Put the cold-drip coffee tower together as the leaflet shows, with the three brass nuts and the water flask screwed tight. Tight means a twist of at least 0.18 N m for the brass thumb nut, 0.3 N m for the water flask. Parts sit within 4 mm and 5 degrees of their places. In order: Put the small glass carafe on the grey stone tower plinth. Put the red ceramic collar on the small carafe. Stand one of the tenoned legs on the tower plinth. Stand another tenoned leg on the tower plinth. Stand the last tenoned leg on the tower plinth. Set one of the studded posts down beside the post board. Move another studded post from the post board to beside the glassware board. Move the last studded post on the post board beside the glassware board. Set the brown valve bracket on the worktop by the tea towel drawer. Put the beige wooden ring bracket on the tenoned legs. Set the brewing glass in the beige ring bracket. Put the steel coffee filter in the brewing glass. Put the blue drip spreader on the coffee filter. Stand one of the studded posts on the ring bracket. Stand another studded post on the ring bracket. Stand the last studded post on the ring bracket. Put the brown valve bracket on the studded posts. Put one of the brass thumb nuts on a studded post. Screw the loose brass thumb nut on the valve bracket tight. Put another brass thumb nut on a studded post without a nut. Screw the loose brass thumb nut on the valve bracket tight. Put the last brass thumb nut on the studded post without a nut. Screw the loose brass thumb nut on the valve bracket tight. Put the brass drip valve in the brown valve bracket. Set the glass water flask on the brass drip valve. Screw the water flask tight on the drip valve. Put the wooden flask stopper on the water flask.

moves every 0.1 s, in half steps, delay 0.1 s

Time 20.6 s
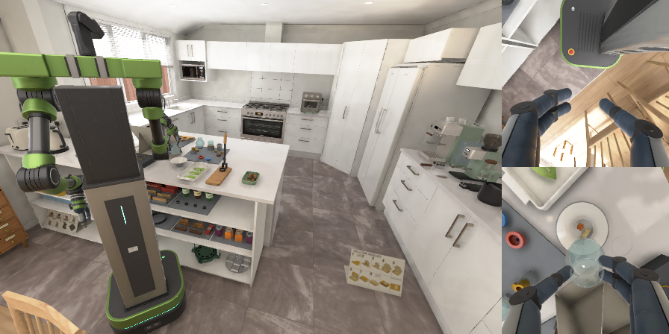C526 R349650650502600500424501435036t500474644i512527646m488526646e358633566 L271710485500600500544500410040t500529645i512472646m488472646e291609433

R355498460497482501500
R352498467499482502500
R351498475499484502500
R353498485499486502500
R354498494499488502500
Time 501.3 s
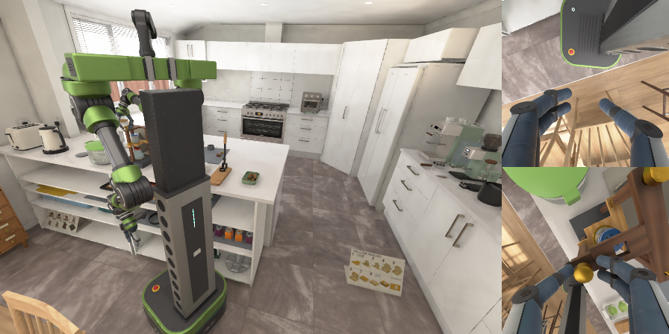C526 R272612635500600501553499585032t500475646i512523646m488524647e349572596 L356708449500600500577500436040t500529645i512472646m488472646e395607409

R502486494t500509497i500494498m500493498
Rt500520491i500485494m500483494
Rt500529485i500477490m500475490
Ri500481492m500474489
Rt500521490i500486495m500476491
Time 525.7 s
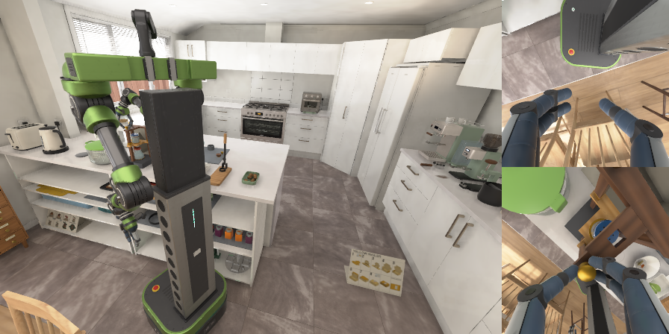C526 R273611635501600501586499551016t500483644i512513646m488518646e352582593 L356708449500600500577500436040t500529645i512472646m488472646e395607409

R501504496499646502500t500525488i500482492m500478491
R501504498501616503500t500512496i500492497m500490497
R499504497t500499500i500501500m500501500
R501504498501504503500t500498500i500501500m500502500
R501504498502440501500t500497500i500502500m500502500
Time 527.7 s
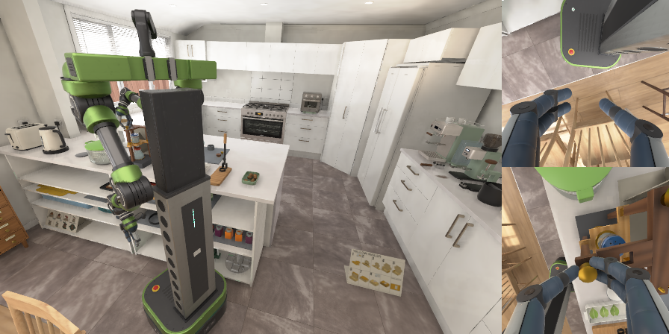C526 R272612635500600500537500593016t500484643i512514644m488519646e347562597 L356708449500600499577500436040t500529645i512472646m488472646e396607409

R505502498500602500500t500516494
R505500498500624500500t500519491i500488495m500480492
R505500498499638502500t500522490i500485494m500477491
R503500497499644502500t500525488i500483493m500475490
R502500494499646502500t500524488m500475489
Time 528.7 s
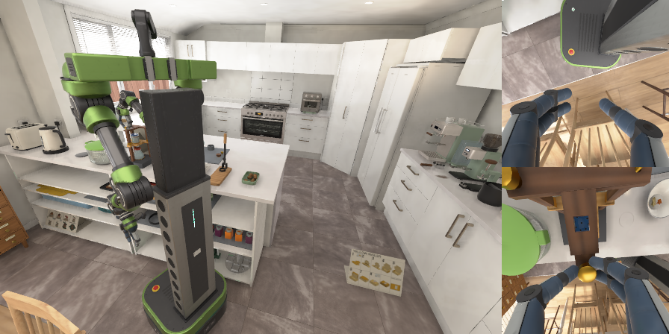C526 R273612635500600499595500470017t500482643i512514645m488519646e354592585 L356708449500600500577500436040t500529645i512472646m488472646e395607409

R502502501500398500500t500498500i500504500m500503499
R502500501500370500500m500502500
R501496503499360502500
R500496500499356504500
R500496500499362504500
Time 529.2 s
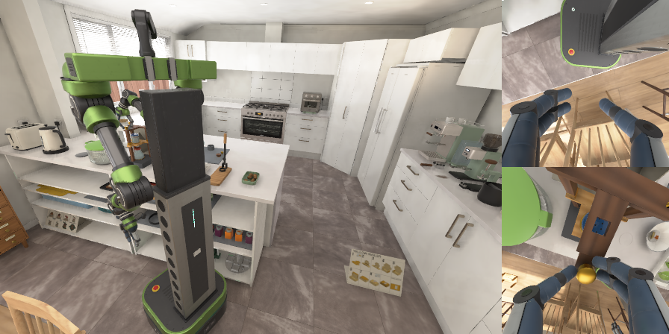C526 R273612635502600500596498527024t500479644i512518645m488523646e353587590 L356708449500600500577500436040t500529645i512472646m488472646e395607409

R501496498499372504500
R501496496497386501500t500496502i500500502m500497500
R501490496497418501500i500499502m500491500
R502486494497452501500m500496500
R504486495i500496500m500496500
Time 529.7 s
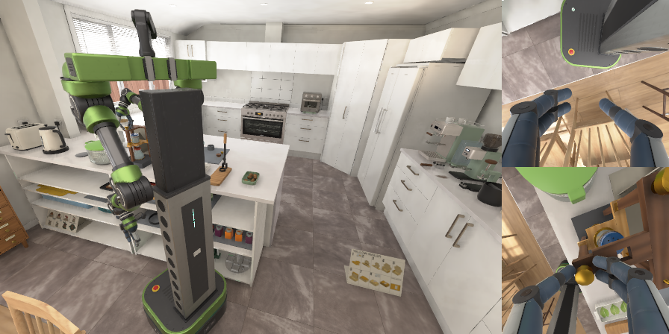C526 R272612635501600500545499589026t500476645i512519646m488520646e347565597 L356708449500600500577500436040t500529645i512472646m488472646e396607409

Rt500503500i500498500
Rt500513496i500492497m500491497
Rt500503500i500498500m500497500
Rt500506498i500496499m500494498
Rt500516493i500488495m500485494
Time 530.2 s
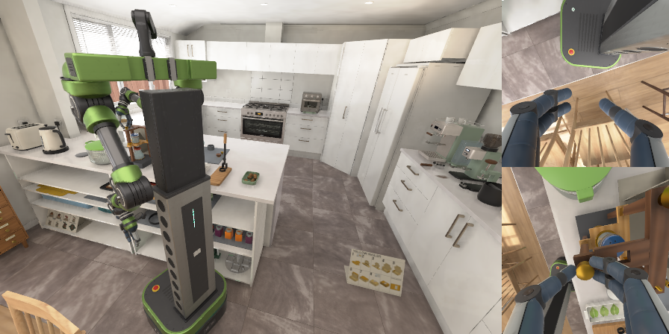C526 R272611635500600500537500593020t500479645i512514646m488517647e346561598 L356708449500600499577500436040t500529645i512472646m488472646e396607409

Rt500521491i500485494m500482493
R503500497m500482493
R503502497
R503506497500498500500
R503508499500504500500
R503508499500532500500t500520491i500486494m500481492
R503508499500564500500t500523490i500484493m500478491
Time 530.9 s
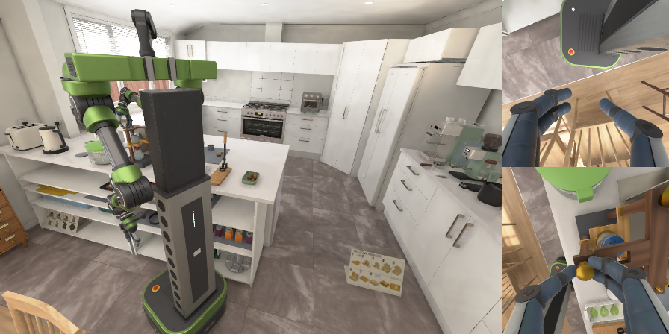C526 R272611635500600500537500593016t500480644i512512645m488516646e346561598 L356708449500600500577500436040t500529645i512472646m488472646e396607409

R503508499500594500500t500527487i500481491m500475489
R505508498500616500500
R505508498500632500500
R506508496499642502500m500475488
R504506495499646502500
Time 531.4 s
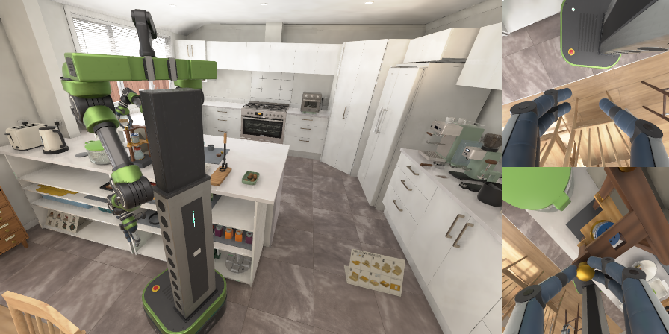C526 R272611635501600501582499557015t500481644i512511645m488516646e351580594 L356708449500600500577500436040t500529645i512472646m488472646e395607409

R501506496499648502500
R501506498501632503500t500516493i500488495m500484494
R499506497501590503500t500503499i500498499m500497499
R501506498501532503500t500499500i500501500m500501500
R503506497502464501500t500498500i500503500m500503500
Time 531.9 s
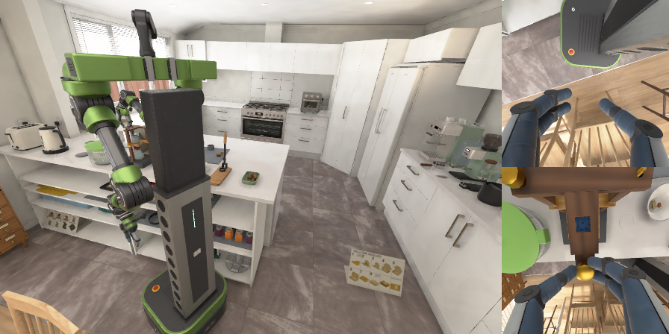C526 R273611635500600499596499472017t500480644i512512645m488516646e353592586 L356708449500600500577500436040t500529645i512472646m488472646e395607409

R503506499500410500500t500497500i500504500m500503500
R503502499500376500500m500503500
R504496501499362502500t500498500i500502500
R503494499499356502500i500505500m500504500
R502494501499358504500i500505501
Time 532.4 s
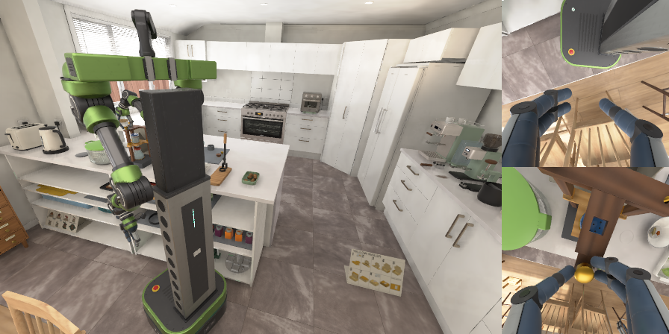C526 R273613635502600500598498521025t500476644i512516645m488520646e353588590 L356708449500600499577500436040t500529645i512472646m488472646e395607409

R501494498499366504500i500505501m500503500
R498496499497378503500t500499502i500501502m500498501
R501492496497408501500t500508501i500497501m500493500
R502486494497444501500t500510501m500496500
Rt500505500i500495500m500495500
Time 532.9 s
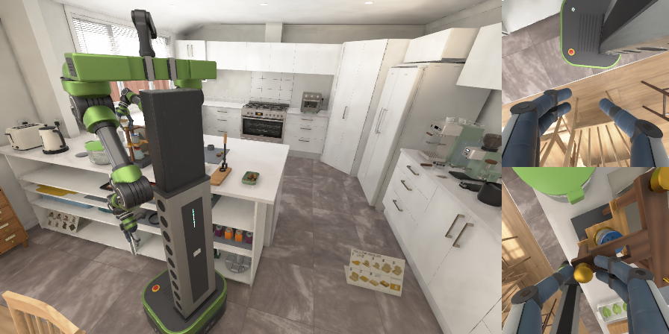C526 R272612635500600500547500588027t500476645i512520647m488521647e348566597 L356708449500600499577500436040t500529645i512472646m488472646e396607409

R503494497500490500500t500502499i500498499m500498499
R504500500t500513494i500490496m500487495
R503506499500502500500t500524488i500482492m500480491
R503506499500528500500t500529484i500479490m500476489
R503506497500560500500t500526486i500481492m500477490
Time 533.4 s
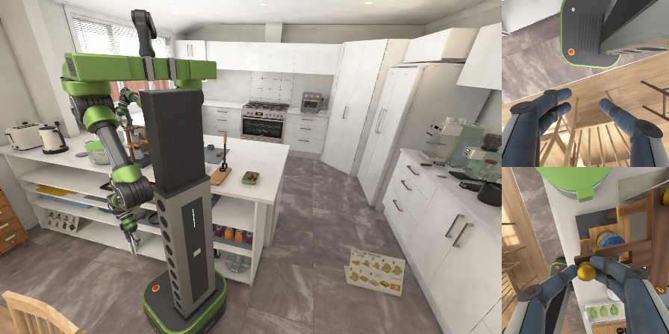C526 R272611635500600500537500593017t500482644i512515645m488518646e346561598 L356708449500600500577500436040t500529645i512472646m488472646e396607409

R505504498500592500500t500520491i500486495m500481493
R505504498500616500500t500522490i500485494m500479492
R505504498500632500500t500525488i500482493m500477491
R503504497499642502500t500526486i500480491m500475489
R504504495499646502500
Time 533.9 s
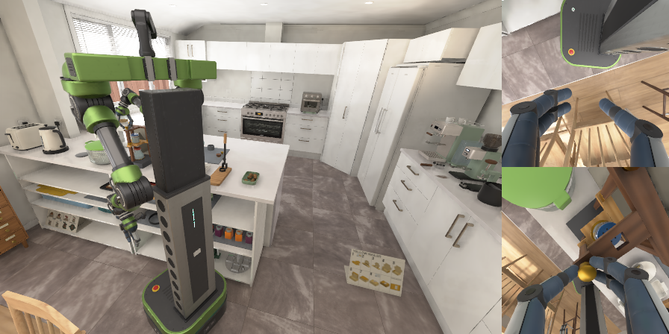C526 R272612635501600500581499559016t500483644i512514645m488518646e351579594 L356708449500600500577500436040t500529645i512472646m488472646e395607409

R504504495501648503500
R501502496501634503500t500518492i500487495m500483494
R501502496501596503500t500504499i500497499m500496499
R501502498501540503500t500499500i500501500m500501500
R501502498501470503500t500498500i500502500m500502500
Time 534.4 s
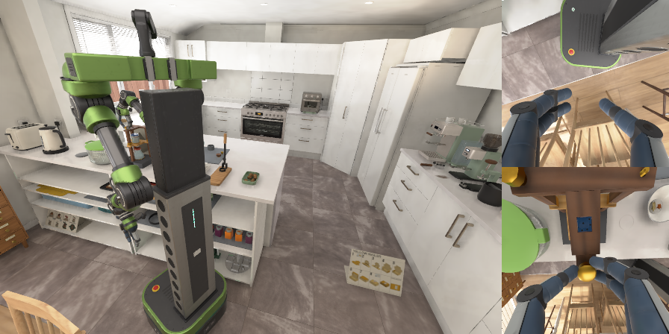C526 R273612635501600499596499473017t500482644i512514645m488518646e353592586 L356708449500600500577500436040t500529645i512472646m488472646e395607409

R501502498502414501500t500498500i500504500m500503500
R503500499500378500500t500498500m500504500
R502498501500362500500t500498500i500503500m500503500
R502496501499358502500
R500496500499358504500t500499499i500501500
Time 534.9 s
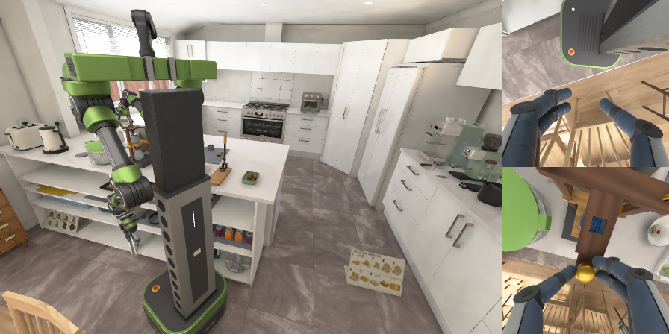C526 R273612635502600500598498519025t500478644i512519645m488522646e353588589 L356708449500600500577500436040t500529645i512472646m488472646e395607409

R501496498497366503500
R501496498497376501500t500499501i500501501m500499500
R501492496497404501500t500496502i500498502m500491501
R501486496497440501500i500497501m500496500
Ri500496500m500495500
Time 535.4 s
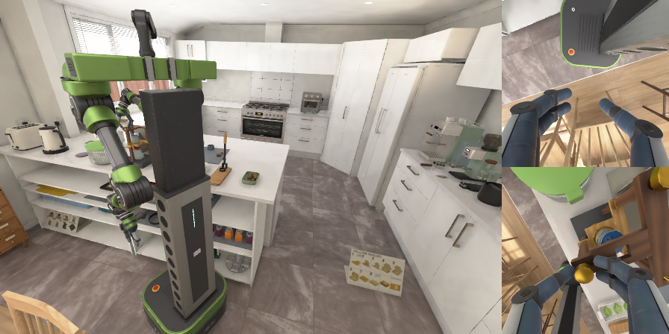C526 R272612635501600501548499588028t500475645i512520646m488521647e348567597 L356708449500600500577500436040t500529645i512472646m488472646e396607409

R501494496t500502500i500499500
R503500497t500511497i500493498m500492498
R503506497t500522492i500485494m500484494
R503506499502522501500t500527487i500479490m500479490
R503504499502554501500t500523490i500483492m500480491
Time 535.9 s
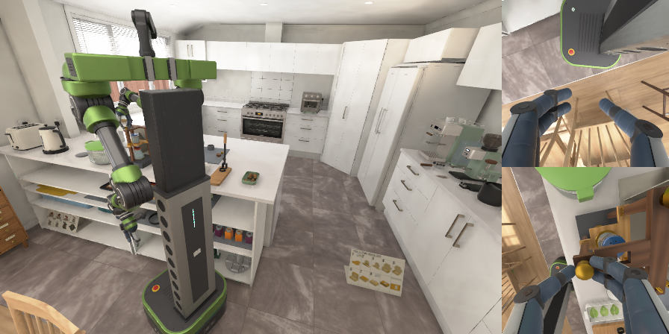C526 R272612635500600500537500593018t500479644i512514646m488515646e346560598 L356708449500600500577500436040t500529645i512472646m488472646e396607409

R505504498500586500500t500523490i500482493m500479491
R505504498500612500500t500526488i500480491m500477489
R505504498499628502500
R503504497499640502500
R503502497499646502500
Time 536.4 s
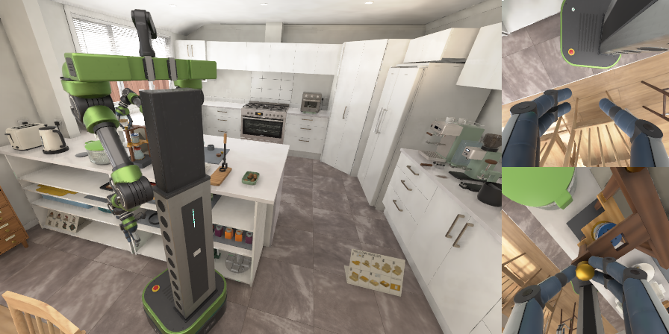C526 R272612635501600501579499562016t500481643i512513645m488514645e351579594 L356708449500600500577500436040t500529645i512472646m488472646e395607409

R501502496499648502500
R501502498501640503500
R501502498501604503500
hold
hold
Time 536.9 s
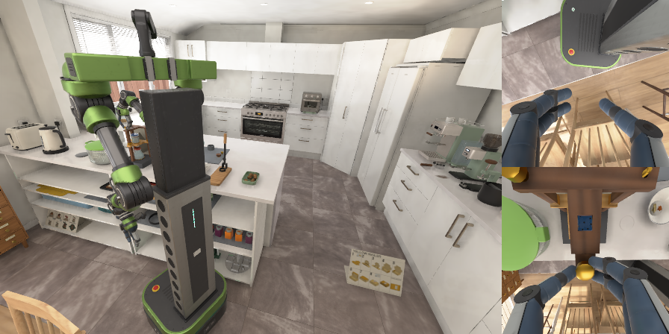C526 R272612635501600499597499475016t500481643i512513645m488514645e353592586 L356708449500600500577500436040t500529645i512472646m488472646e395607409

R503502499502510501500
hold
hold
hold
Rt500520492i500484494m500482493
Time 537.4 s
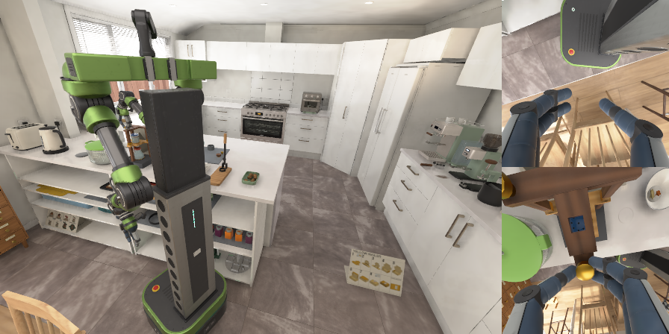C526 R272612635500600500593500464016t500481643i512513645m488514645e353593584 L356708449500600500577500436040t500529645i512472646m488472646e395607409

R503502499500492500500t500507498i500494498m500494498
R503502499500456500500t500499500i500501500m500501500
R504502500500414500500t500498500i500502500m500502500
R502502501500380500500t500497500i500503500m500503500
R502500501499364502500i500503500m500503500
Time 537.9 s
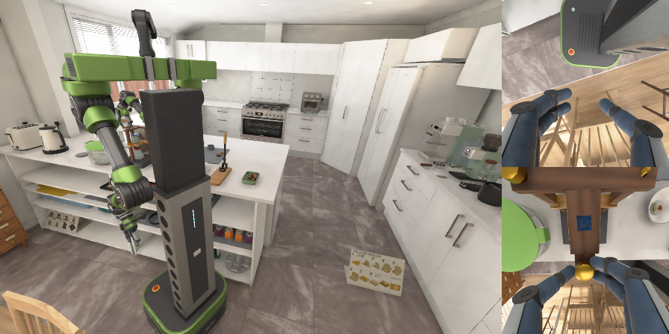C526 R273612634501600500599499488021t500477644i512516646m488516646e354592586 L356708449500600500577500436040t500529645i512472646m488472646e395607409

R502496501497358501500
R501496498497358503500
R501494498497364503500
R501496498497372503500
R501492496499396502500t500505502i500497501m500497501
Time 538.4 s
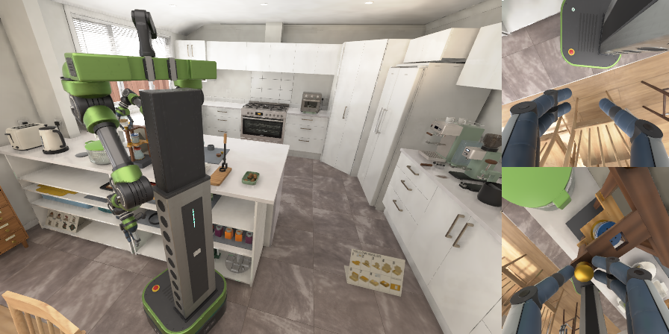C526 R273613635501600500569499573025t500476644i512518646m488519646e351578594 L356708449500600500577500436040t500529645i512472646m488472646e396607409

R502488494499432502500t500509502
R503486493t500500501m500496500
R504492495t500503498i500497499m500496498
R505498498t500515493i500487495m500487495
R504504500t500526487i500480490m500481491
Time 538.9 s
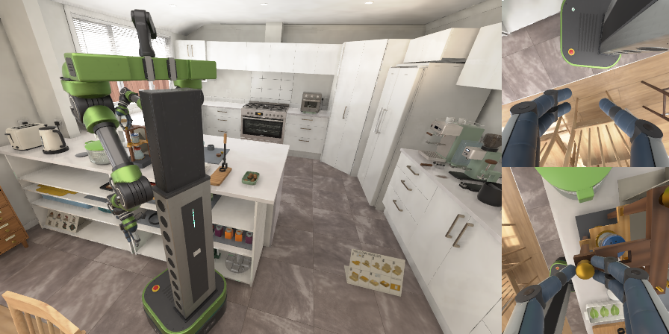C526 R272611635500600500537500593020t500479645i512516647m488516646e347563597 L356708449500600500577500436040t500529645i512472646m488472646e395607409

R502504501500518500500t500527486i500478489m500479490
R503502499500550500500t500527486i500477489m500478490
R503502499500582500500
R504502500500610500500
R504502500499628502500
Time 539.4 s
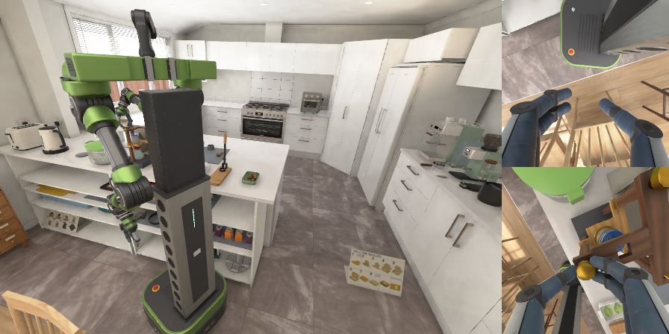C526 R272612635500600501560499580016t500482644i512515646m488515645e348570596 L356708449500600500577500436040t500529645i512472646m488472646e396607409

R505502498499640502500
R505502498499646502500
R503502497499648502500
R503502499501642503500t500522490i500481492m500482493
R501502498501608503500t500509497i500493498m500493498
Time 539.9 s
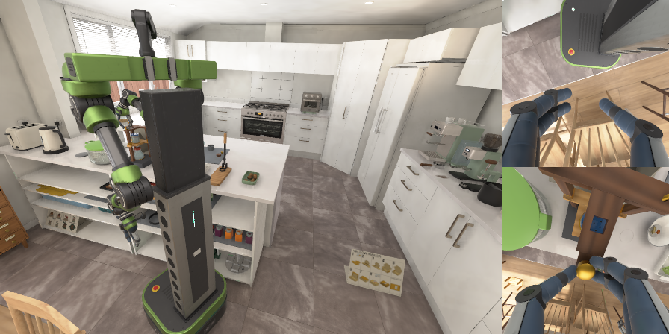C526 R273612635501600500600499501016t500482644i512515646m488515645e353589589 L356708449500600500577500436040t500529645i512472646m488472646e395607409

R503502499501560503500t500499500i500501500m500501500
R503502499502490501500t500498500i500502500m500502500
R502502501502430501500t500498500i500503500m500503500
R504502501500386500500t500498500i500503500m500504500
R504498501499366502500m500503500
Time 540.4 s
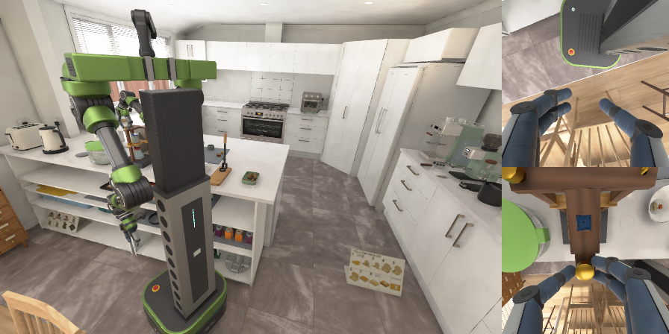C526 R272612634501600500599499486023t500478644i512518646m488517646e354592586 L356708449500600500577500436040t500529645i512472646m488472646e395607409

R502496501499358502500t500499500
R501496498499356502500
R501496498497364501500t500500499
R499496497497374501500
R501494498497394503500t500497502i500496501m500497501
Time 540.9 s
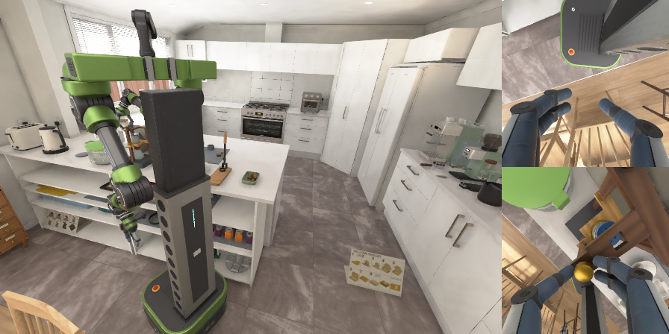C526 R273613635501600501570498571026t500476644i512519646m488520646e351579594 L356708449500600500577500436040t500529645i512472646m488472646e395607409

R501488496497430503500t500496502
R504486495497462501500i500496500m500496500
R503490497t500502500m500499500
R503498497500494500500t500512497i500492497m500493498
R503504497t500522492i500484493m500485494
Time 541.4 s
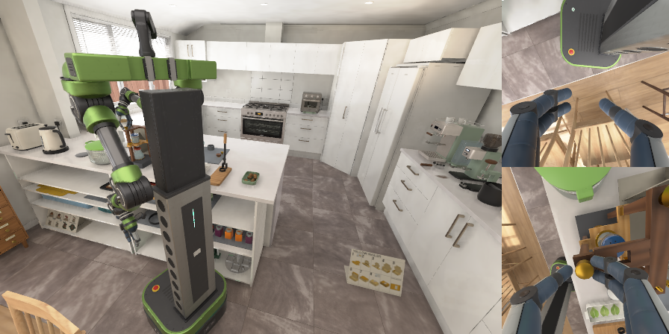C526 R272611635500600500537500593025t500474645i512516647m488516646e346561598 L356708449500600500577500436040t500529645i512472646m488472646e396607409

R503506497502512501500t500526488i500480490m500481491
R503506497502542501500t500518492i500484493m500486494
R503504497500574500500t500519493i500483493m500485494
R503504497500598500500t500521491i500481492m500482493
R505502498497610501500t500524489i500479491m500480491
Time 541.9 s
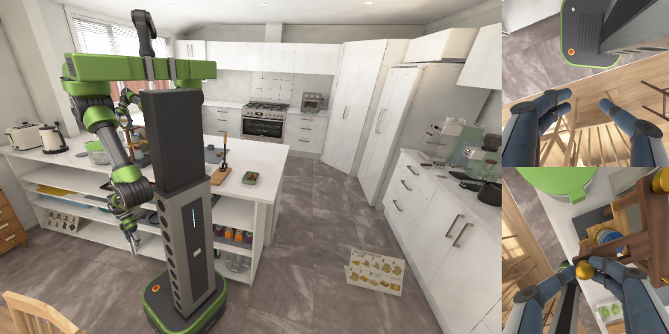C526 R272612635500600501556499583017t500480643i512513645m488514645e348569596 L356708449500600500577500436040t500529645i512472646m488472646e395607409

R503502497499614502500t500526488i500478490m500478490
R503502497499606502500
R503502497499576502500
hold
hold
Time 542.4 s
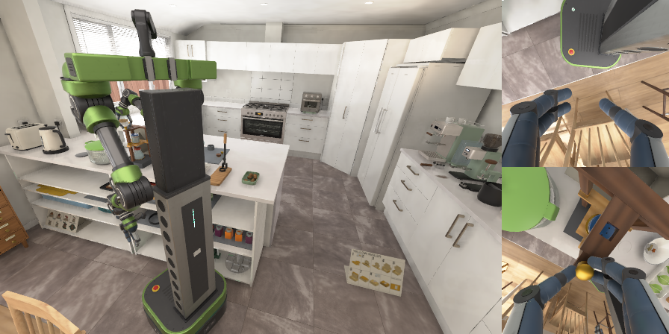C526 R272612635500600500595500533016t500480643i512511645m488514645e353585591 L356708449500600500577500436040t500529645i512472646m488472646e395607409

hold
hold
hold
R503502499500534500500
R503502499500562500500
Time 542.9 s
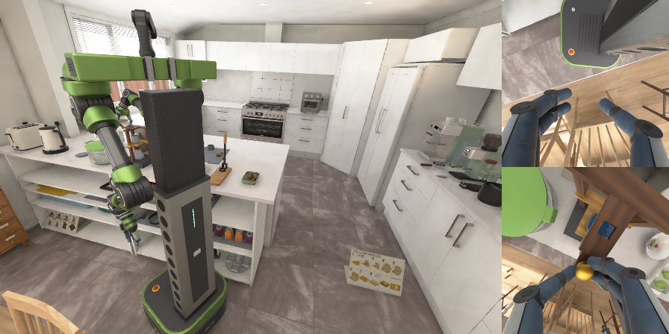C526 R272612635500600500596500528016t500480643i512511645m488514645e353587590 L356708449500600500577500436040t500529645i512472646m488472646e395607409

R503502499500586500500i500481492
R501502496500590500500
R501502496499570502500i500486493m500476489
Ri500489494m500474488
Ri500492496
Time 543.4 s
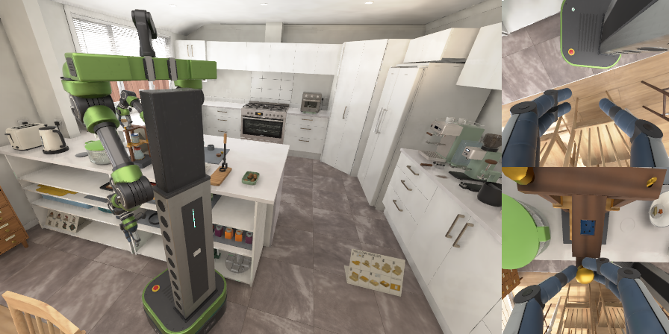C526 R273612635500600500598500481012t500481643i512504643m488516646e354591587 L356708449500600499577500436040t500529645i512472646m488472646e395607409

hold
Rt500526488i500497499m500470486
R500502496500504500500
hold
hold
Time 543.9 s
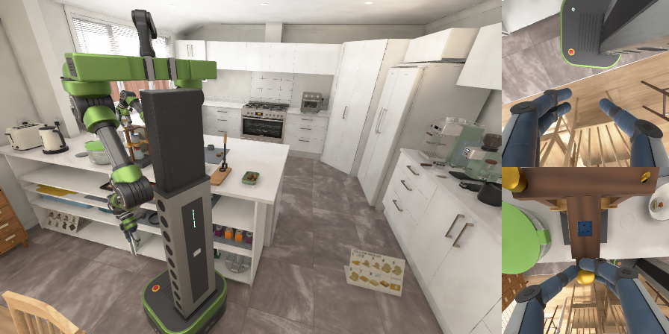C526 R272612635500600500597500476009t500482643i512500641m488517646e354592586 L356708449500600499577500436040t500529645i512472646m488472646e395607409

Ri500499500m500468485
R501502496502500501500
R501502496502490501500
R501502496500480500500t500519491i500499500m500475489
R501502496499480502500t500507498m500491498
Rt500499500i500501500m500501500
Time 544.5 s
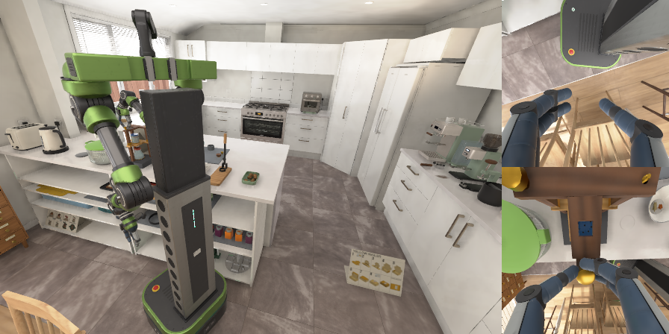C526 R272612635500600500598500480010t500483643i512501642m488518646e354592586 L356708449500600500577500436040t500529645i512472646m488472646e395607409

Rt500498500i500502500m500502500
Rt500497500i500504500m500503500
Rt500497500i500505500m500503500
Rt500485501i500527503m500511500
Rt500485501i500534504m500512500
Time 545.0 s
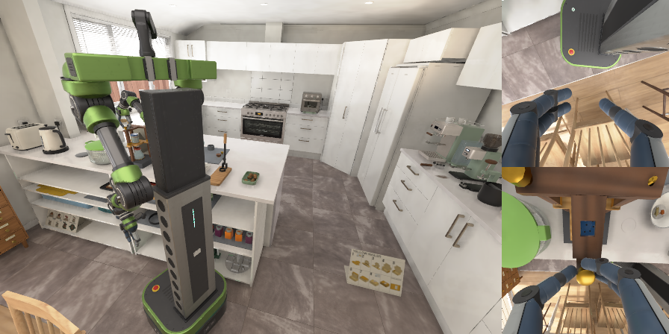C526 R272612635500600500599500485017t500479644i512503641m488521646e354592587 L356708449500600499577500436040t500529645i512472646m488472646e395607409

Rt500490501i500536502
Rt500497501i500516501
R503492499t500498501i500503501m500504500
R502466501501500498500i500496501
R506434502501498496500
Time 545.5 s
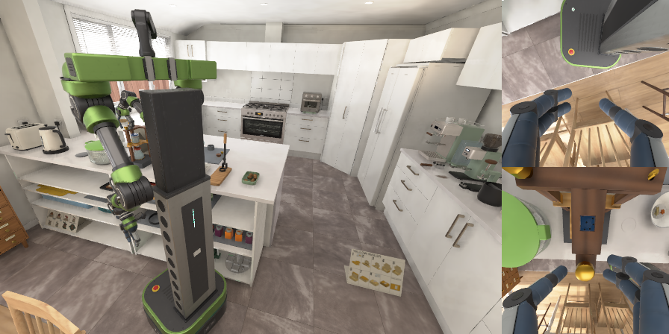C526 R272612635500600500599500485054t500465645i512539646m488533647e354592586 L356708449500600500577500436040t500529645i512472646m488472646e396607409

R513404516506492490500
R526390532510484480500
R547400560511474477500
R566422582510464476500
R583454600508458480500
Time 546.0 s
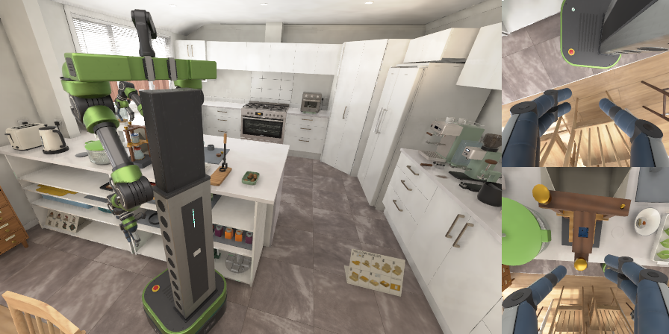C526 R275596639507600504599493492055t500464646i512536646m488535647e350581591 L356708449500600500577500436040t500529645i512472646m488472646e395607409

R593478608507454481500
R596498611507452483500
R596510611504450484500
R596522607503450486500
R597530603503450488500
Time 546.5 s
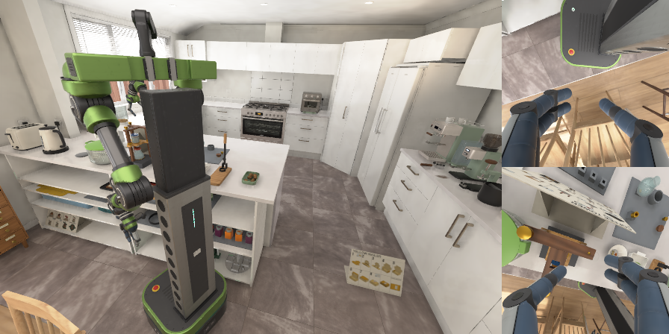C526 R293592660518598513596480521055t500464646i512536646m488535647e355572602 L356708449500600499577500436040t500529645i512472646m488472646e396607409

R600538600504450489500
R600540600504450489500
R603546594504450489500
R602550590505450487500
R603556588505448487500
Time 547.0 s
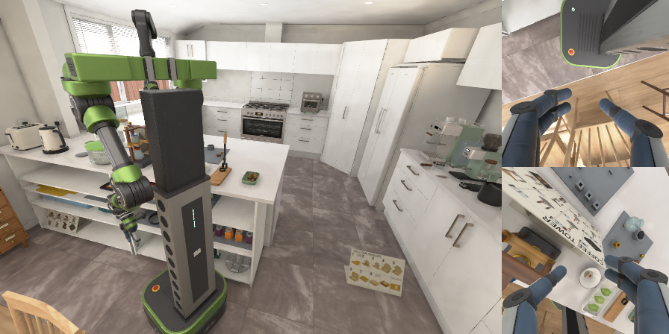C526 R312599680520596522581472551055t500464646i512536646m488535647e364569612 L356708449500600500577500436040t500529645i512472646m488472646e396607409

R605558587505448487500
R609558584506448490500
R610558580506448490500
R613560573506448490500
R615564569506448490500
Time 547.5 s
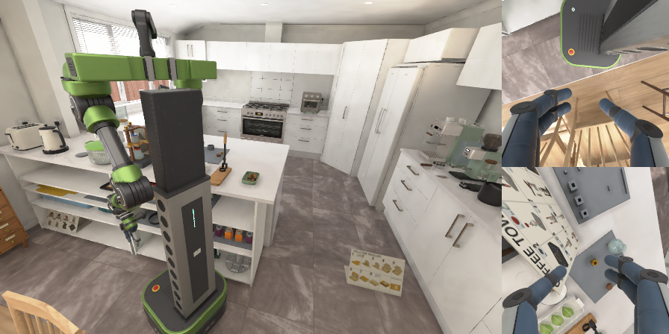C526 R332610698518593532557464574055t500464646i512536646m488535647e374568619 L356708449500600499577500436040t500529645i512472646m488472646e396607409

R619564564508450490500
R622564561508450490500
R627564554508448490500
R630564547506448490500
R631562539506448491500
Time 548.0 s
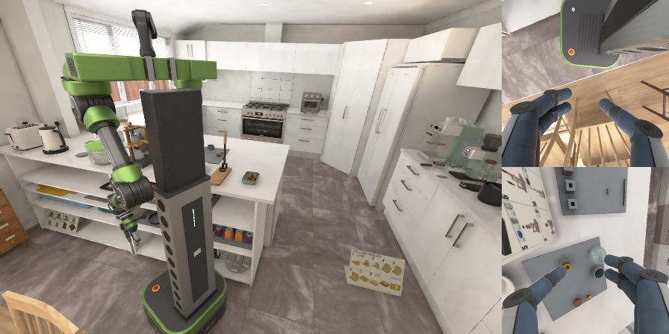C526 R355623711512590541526457587055t500464646i512536646m488535647e385571623 L356708449500600499577500436040t500529645i512472646m488472646e395607409

R631560532506448491500
R632560526506448491500
R634558521504448491500
R635558512502448490500
R635556506502448490500
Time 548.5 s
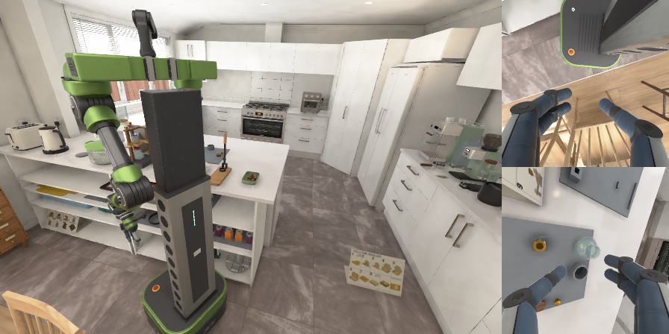C526 R381635718501589546492454588055t500464646i512536646m488535647e399579624 L356708449500600499577500436040t500529645i512472646m488472646e396607409

R634552497500448489500
R630548491498448488500
R624546486496450488500
R616546484494450487500
R609546481495450485500
